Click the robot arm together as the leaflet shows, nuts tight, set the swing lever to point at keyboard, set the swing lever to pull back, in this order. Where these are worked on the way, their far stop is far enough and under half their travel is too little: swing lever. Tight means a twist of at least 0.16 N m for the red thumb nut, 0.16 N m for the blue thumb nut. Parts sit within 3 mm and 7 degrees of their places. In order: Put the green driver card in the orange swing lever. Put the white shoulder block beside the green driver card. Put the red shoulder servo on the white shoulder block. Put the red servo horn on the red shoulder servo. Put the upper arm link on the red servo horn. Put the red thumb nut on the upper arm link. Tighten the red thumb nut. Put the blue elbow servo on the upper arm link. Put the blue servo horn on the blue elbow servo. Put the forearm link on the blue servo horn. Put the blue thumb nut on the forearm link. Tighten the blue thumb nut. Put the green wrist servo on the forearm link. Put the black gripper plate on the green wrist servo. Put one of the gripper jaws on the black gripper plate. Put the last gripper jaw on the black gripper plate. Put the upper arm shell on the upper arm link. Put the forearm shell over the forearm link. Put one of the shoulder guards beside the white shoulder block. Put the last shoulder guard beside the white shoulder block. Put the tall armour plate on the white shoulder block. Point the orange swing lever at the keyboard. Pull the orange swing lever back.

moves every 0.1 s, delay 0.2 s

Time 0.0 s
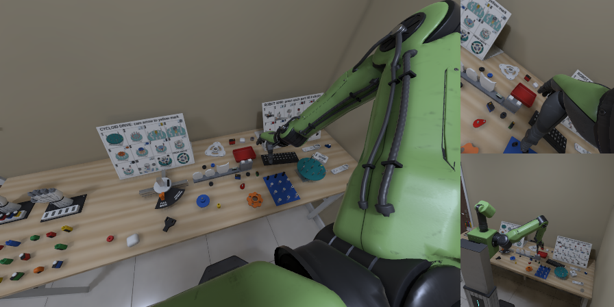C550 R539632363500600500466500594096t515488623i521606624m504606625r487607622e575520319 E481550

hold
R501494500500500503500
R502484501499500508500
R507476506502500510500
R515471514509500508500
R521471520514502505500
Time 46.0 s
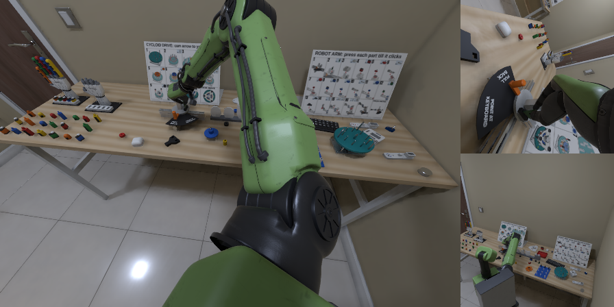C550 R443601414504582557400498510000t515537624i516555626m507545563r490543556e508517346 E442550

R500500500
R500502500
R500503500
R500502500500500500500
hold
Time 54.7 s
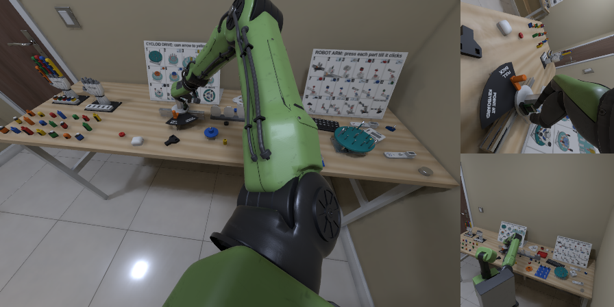C550 R447600416503583556400497509005t515533624i515561625m506543574r490540566e512518347 E442550

R501486501499498502500
R500489500499498501500
hold
hold
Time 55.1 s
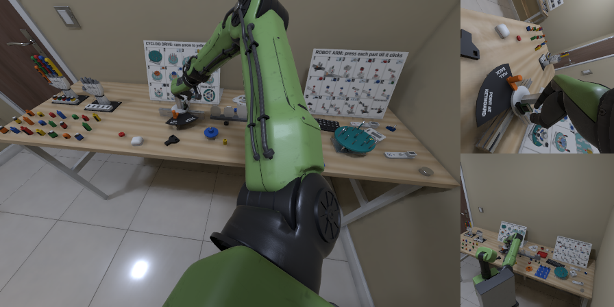C550 R447596416500584555400496506004t515533624i515560625m506543574r490540566e514517346 E442550

hold
R500495500498500501500
R500488500496499502500
R501482501494498502500
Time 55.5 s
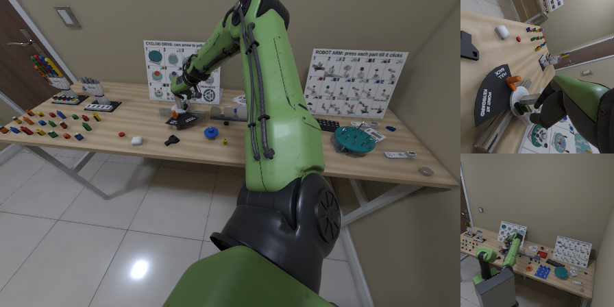C550 R447595416500584554400496506004t515533624i516560625m506543574r490540566e515517346 E442550

R501481501494498502500
R500487501496499501500
hold
R500500500499500500500
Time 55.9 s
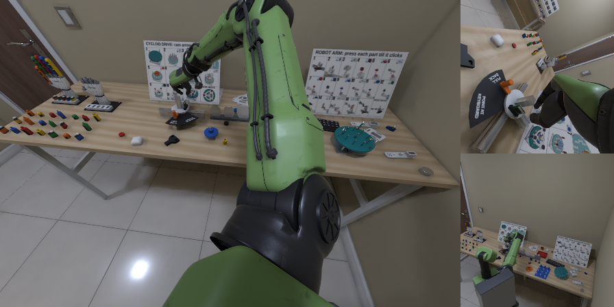C550 R447589416496588548400494504004t515533624i516560625m506543574r490540566e516515346 E442550

hold
R500500500
Ri500501500
Rt499495501i500507501m500500504
Rt499482503i499521503m499504521
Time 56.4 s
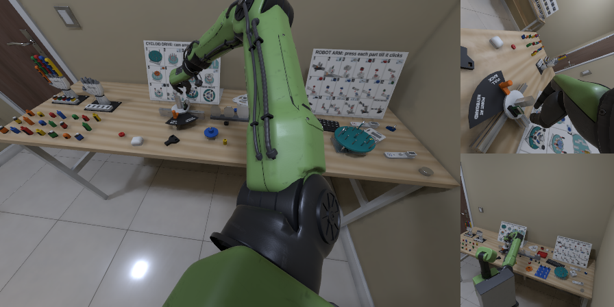C550 R447589416497588547400494504004t515533624i516561625m506543574r490540566e516515346 E442550

Rt500467501i504534501m498525542
Rt501463498i505534498m499549544
Rt501473496i506523496m501556526
Rt500486497i505511497m502535506
